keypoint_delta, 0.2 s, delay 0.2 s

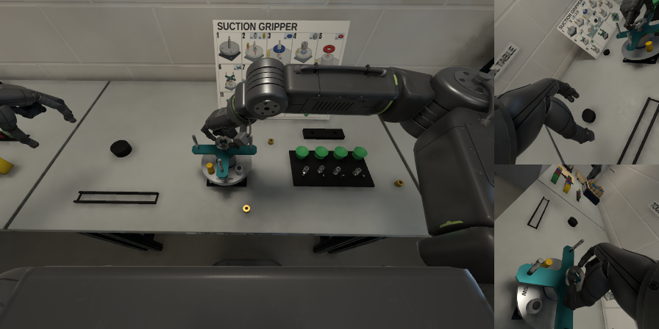R -61 358 292, 0 100 1, -91 0 42, 23, tips 13 15 91, 14 63 92, 5 38 52, -8 36 47, -18 35 43. L -398 272 258, 0 100 0, -42 0 -91, 64, tips 12 -1 105, 20 -78 105, 5 -78 105, -9 -34 56, -18 -33 50. Base. Head 0 57. Camera 493, 0 84 54, 100 0 0

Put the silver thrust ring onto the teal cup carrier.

R500510500486501507514501494t500508498i501492498m500500500r500500500l500500500 L500500500498500496502500504t500500500i500500500m500500500r500500500l500500500 B500500500
